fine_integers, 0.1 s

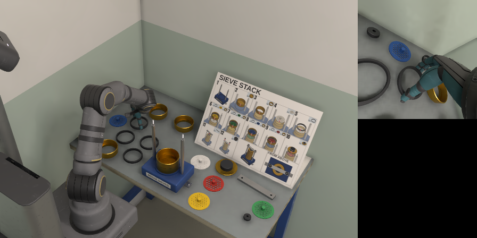R 526 177 29, 0 0 -100, 58 82 0, 70, tips 13 -8 104, 18 74 105, 3 75 105. Base. Camera -506 -713 1207, 63 42 -65, 56 -83 1
52629,17729,2901,-9549,-29920,-11,6988,1252,-797,10399,1770,7395,10549,289,7507,10545,0,0,0

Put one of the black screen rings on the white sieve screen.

52650,13637,5556,-9157,-30045,2,5488,1333,1661,10764,1758,5680,10364,315,6818,10499,26,19,-1
